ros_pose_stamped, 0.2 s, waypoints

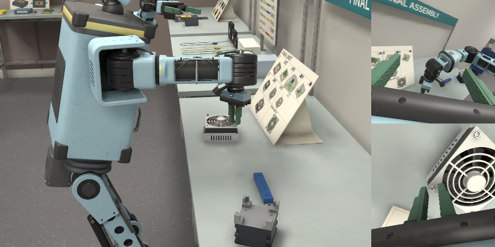R 468 -52 89, 0 0 -100, -45 89 0, 18. L 386 216 461, 49 -87 -7, -86 -49 14, 110. Base. Camera -220 -1513 756, 29 87 -39, 94 -33 -2
right_pose: {position: {x: 0.4678, y: -0.0519, z: 0.0893}, orientation: {x: -0.231, y: 0.973, z: 0.000, w: 0.001}}
right_gripper: {position: 0.0184}
left_pose: {position: {x: 0.3858, y: 0.2162, z: 0.4606}, orientation: {x: 0.655, y: -0.325, z: 0.564, w: 0.383}}
left_gripper: {position: 0.1100}
base: {forward: 0.0000, left: 0.0000, turn_left: 0.000}

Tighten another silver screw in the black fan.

right_pose: {position: {x: 0.4677, y: -0.0520, z: 0.0863}, orientation: {x: -0.319, y: 0.948, z: 0.000, w: 0.001}}
left_pose: {position: {x: 0.3860, y: 0.2163, z: 0.4604}, orientation: {x: 0.655, y: -0.325, z: 0.564, w: 0.384}}
base: {forward: 0.0000, left: -0.0001, turn_left: 0.000}
